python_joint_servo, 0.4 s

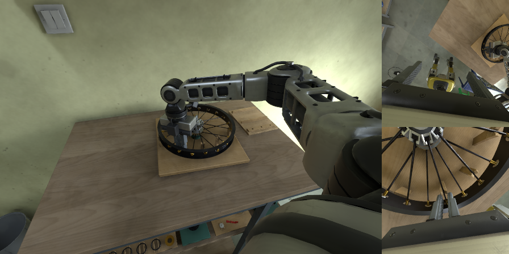R joints 80 53 -93 88 88 -84 101, 457 -297 77, -12 -1 -99, -90 -41 11, 12. L joints 135 12 -91 64 -52 115 -119, 401 48 510, 0 0 -100, 0 -100 0, 110. Torso joints 485. Base. Head -39 39. Camera 106 -54 509, 60 -49 -63, -63 -77 0
right.servo_j([1.391, 0.923, -1.622, 1.544, 1.531, -1.474, 1.769])
right.gripper.move(0.012)
left.servo_j([2.352, 0.204, -1.590, 1.114, -0.905, 2.003, -2.085])
left.gripper.move(0.110)
torso.move(0.485)
base.move(0.000, 0.000, 0.000)
head.move(-0.686, 0.681)

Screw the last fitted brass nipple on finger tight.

right.servo_j([1.389, 0.560, -1.700, 1.003, 1.636, -1.878, 1.678])
right.gripper.move(0.000)
left.servo_j([2.353, 0.204, -1.589, 1.118, -0.903, 2.002, -2.082])
head.move(-0.684, 0.680)
